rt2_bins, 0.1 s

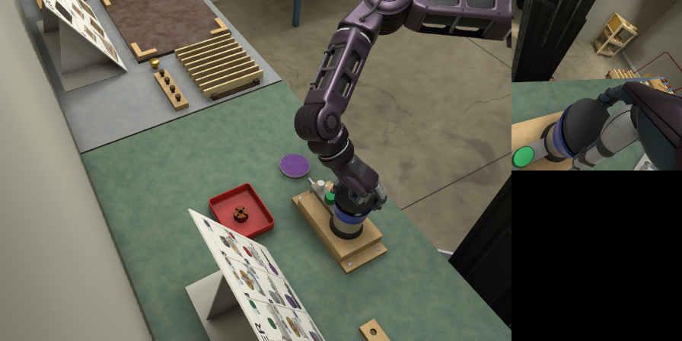R 447 -189 150, 0 0 -100, -57 82 0, 72, tips 11 -3 105, 20 81 105, 6 82 105, -8 34 54, -18 33 49. Base. Camera 871 156 861, -31 -55 -78, -87 49 0

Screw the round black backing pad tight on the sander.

0 128 128 128 128 128 89 79 129 129 128 128 127 128 128 128 128 128 128 127 129 128 127 128 128 128
